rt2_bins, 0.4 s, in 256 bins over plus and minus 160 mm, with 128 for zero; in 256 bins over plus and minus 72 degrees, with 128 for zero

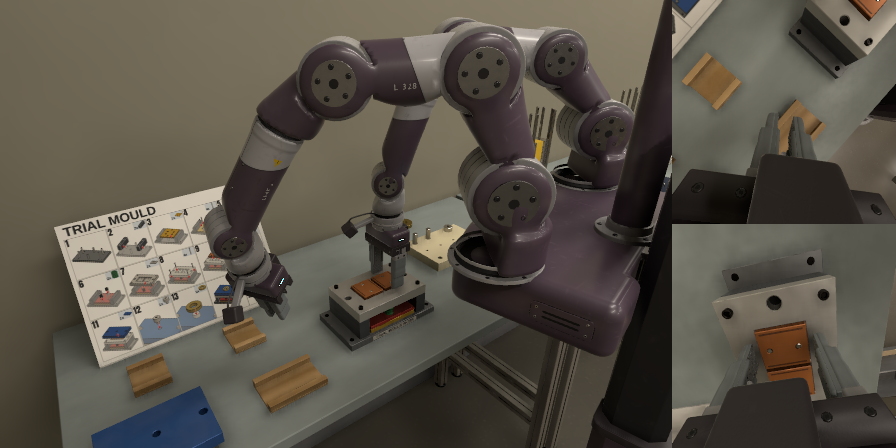R 353 59 102, 0 1 -100, -97 25 0, 63. L 393 335 148, 12 -39 -91, -96 -30 0, 14. Base. Camera -158 729 644, 63 -64 -44, -73 -68 -5

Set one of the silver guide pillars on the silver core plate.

0 141 92 143 128 128 147 169 128 128 128 128 128 128 216 128 128 128
